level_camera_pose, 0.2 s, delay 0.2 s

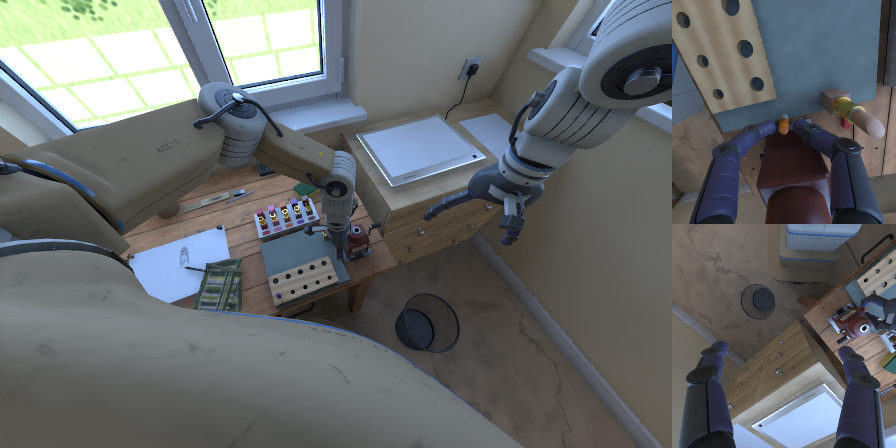R 254 370 228, 0 100 0, -93 0 37, 126, tips 0 -74 146, 0 74 147. L 2 626 309, 0 100 0, -18 0 98, 20, tips 0 19 146, 0 -18 146. Base. Camera 668, 0 84 54, 100 0 0
R564593307500600500407500537126t500500500i500500500 L501656327500600500482500598020t500500500i500500500 B500500500

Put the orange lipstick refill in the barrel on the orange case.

L501657327500600500482500598014t500495500i500504500
